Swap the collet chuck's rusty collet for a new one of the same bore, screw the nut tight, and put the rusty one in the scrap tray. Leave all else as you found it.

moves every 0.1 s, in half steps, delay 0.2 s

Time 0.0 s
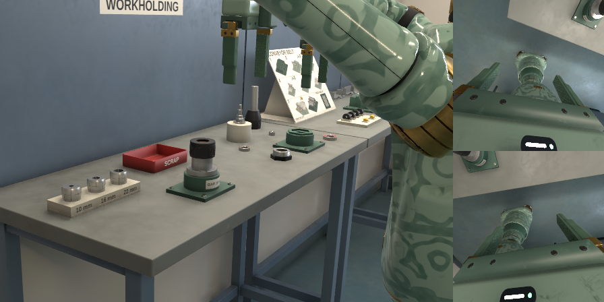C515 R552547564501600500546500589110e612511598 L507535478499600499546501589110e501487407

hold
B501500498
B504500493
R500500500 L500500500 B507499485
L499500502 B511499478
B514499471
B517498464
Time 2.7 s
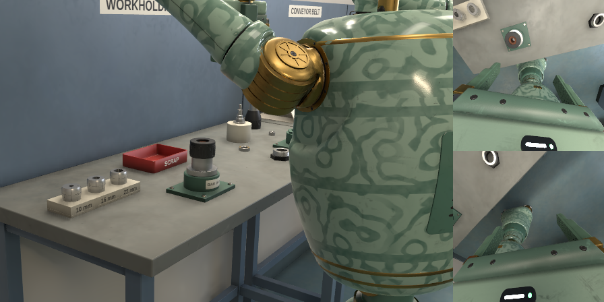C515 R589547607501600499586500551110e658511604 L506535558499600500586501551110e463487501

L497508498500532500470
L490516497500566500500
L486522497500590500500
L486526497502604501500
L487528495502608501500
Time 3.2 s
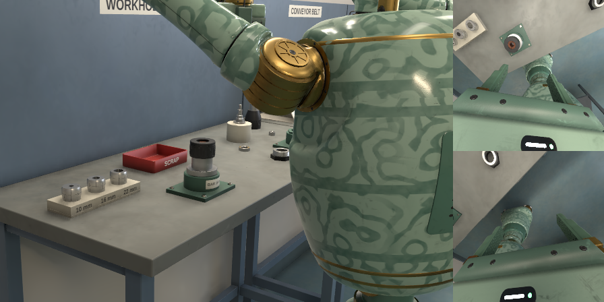C515 R589547607501600499586500551110e658511604 L504538558499600500599501512080e459493502

L487528495500608500500e475568516
L486528497500608500500
L486526497500608500500
L486526497502608501500e486550504
L487528495502608501500e489538499
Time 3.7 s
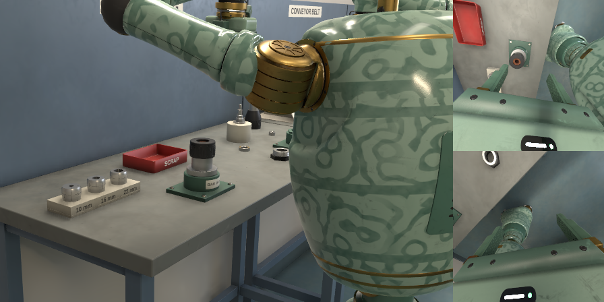C515 R589547607501600499586500551110e658511604 L501545557500600501564500423080e453510506

L487528495502610501500e491526492
L486526497500610500500e492524493
L486526497500608500500e494522494
L487528495502608501500e492526491
L487528495502608501500e492528491
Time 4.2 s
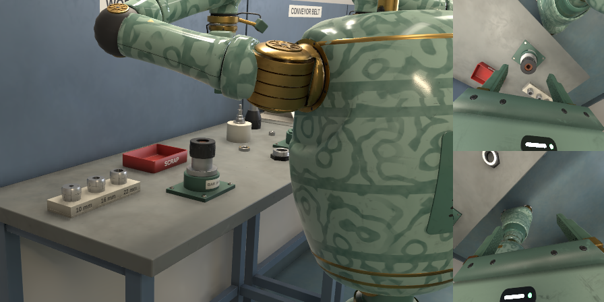C515 R589547607501600499586500551110e658511604 L497553556501600500470500405080e450519504

L486526497502610501500e493526492
L486526497502608501500e495524493
L487526495502608501500e492528489
L487526495502610501500e494526490
L486528497502610501500e496526491
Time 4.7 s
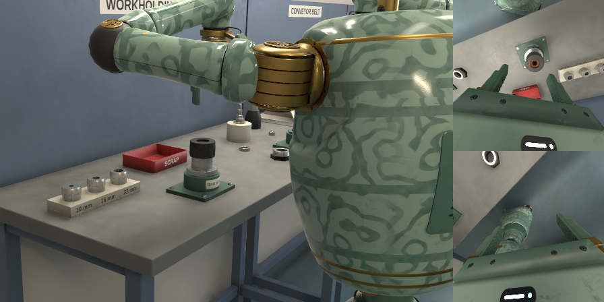C515 R589547607501600499586500551110e658511604 L493560555501600500404500473080e448526502

L486528497500608500500e496530491
L487526495500608500500e496530491
L487526495502610501500e495528488
L486526497502606501500e497530489
L489522496502594501500
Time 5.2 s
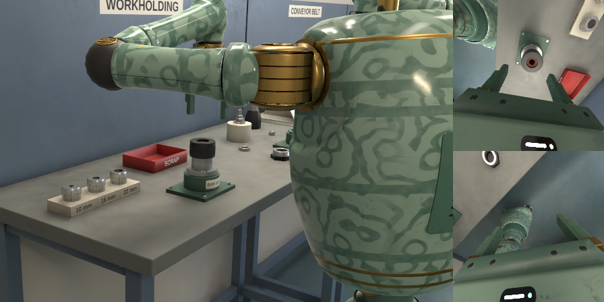C515 R589547607501600499586500551110e658511604 L489568554500600500426500567080e447533499

L490518497500578500500
L494512499500546500500
L498504499500516500500
hold
hold
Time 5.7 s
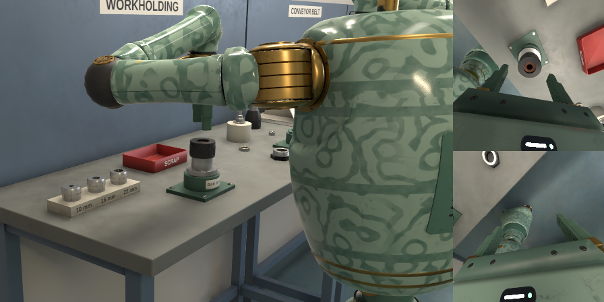C515 R589547607501600499586500551110e658511604 L487572553500600500474500597080e447540498

hold
hold
L503520502500508500496
L506542506500516500500
L506556506500520500500
L504556505500520500500
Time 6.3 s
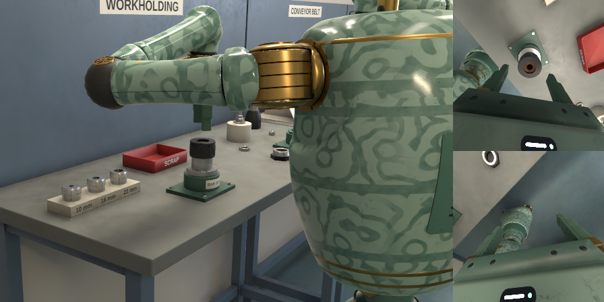C515 R589547607501600499586500551110e658511604 L488575554500600500478500597076e448544499

L502552501502520501500
L500544500502516501500
L501526498
hold
hold
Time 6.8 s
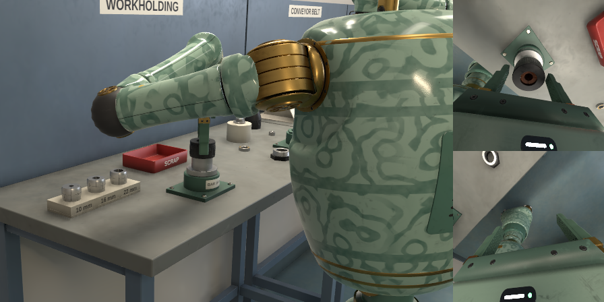C515 R589547607501600499586500551110e658511604 L488588554500600500494500600076e451556498

L500498500500500500460
L500498500500500500460
L500500500500500500460
L501500498500500500490
L501500498500500500490
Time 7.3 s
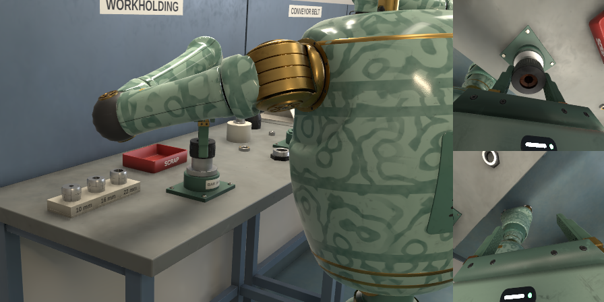C515 R589547607501600499586500551110e658511604 L488588555500600500494500600058e451556498

L501500498500500500490
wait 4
L501500498500484500500
L503500499500462500500
L503500499500430500500
L503500499500404500500
L501500498498390499500e492474498
L501500498498388499500
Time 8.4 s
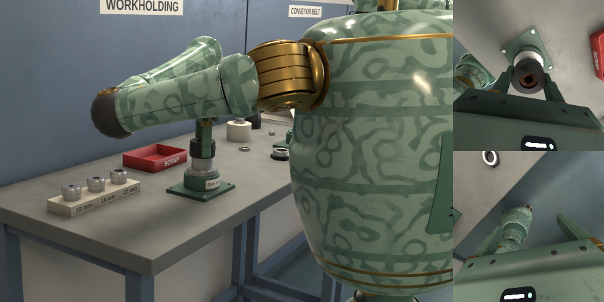C515 R588547607501600499586500551110e658511604 L488588555500600500460500592058e449552497

L503500499498388499500
L504500497498388499500
L504500497498390499500
L504500497498390499500
L504500497499390497500
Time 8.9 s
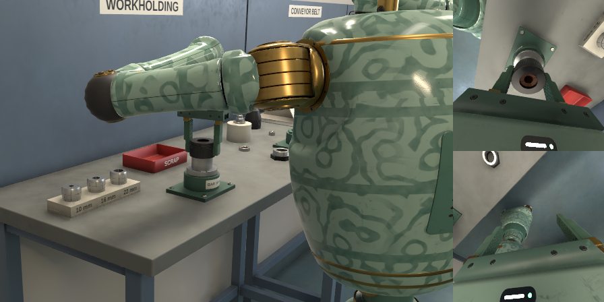C515 R588547607501600499586500551110e658511604 L488588555499600500401499513058e447544496

L505500498499390497500
L505500498499390497500e498482499
L505500498499390497500
L505500498499392497500
L505500498499390497500
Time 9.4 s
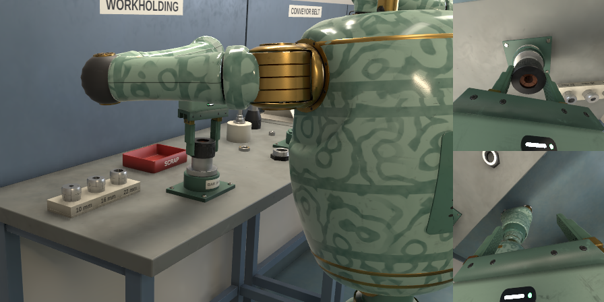C515 R588547607501600499586500551110e658511604 L488588555499600500437499423058e446537496

L507500499499390497500
L507500499499390497500
L507500499501390498500
L506500501501390498500
L506500501501390498500
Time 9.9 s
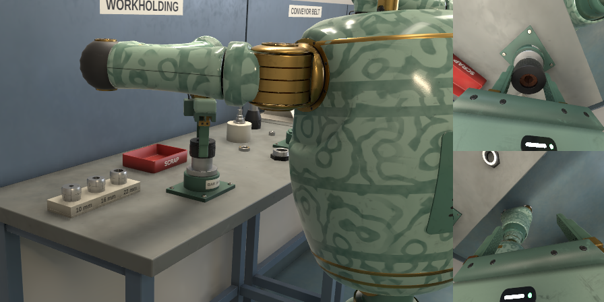C515 R588547607501600499586500551110e658511604 L488588554499600500531500405058e446530496

L506500501501390498500
L506500501501388498500
L506500501501390498500
L506500501501390498500
L505500503501390498500
